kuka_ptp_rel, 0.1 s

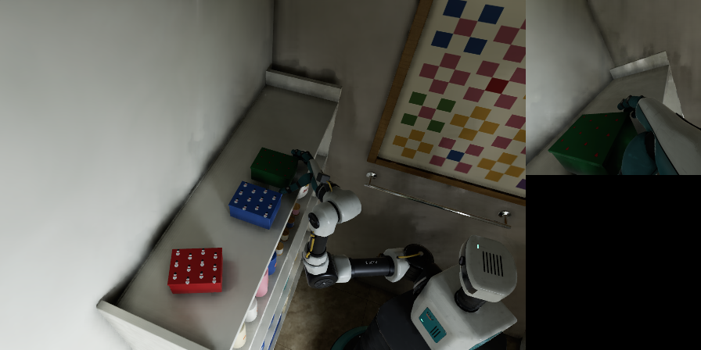R joints 97 15 89 -68 -103 66, 381 -493 1458, 63 -65 -43, -65 -74 17, 96, tips 15 -24 116, 21 117 117, 4 119 118, -13 119 114, -28 115 94. Torso joints 283. Camera 738 143 2274, -26 -60 -75, -92 39 1

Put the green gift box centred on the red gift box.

PTP_REL {A1 -0.10, A2 0.12, A3 -0.03, A4 0.15, A5 0.03, A6 0.13}
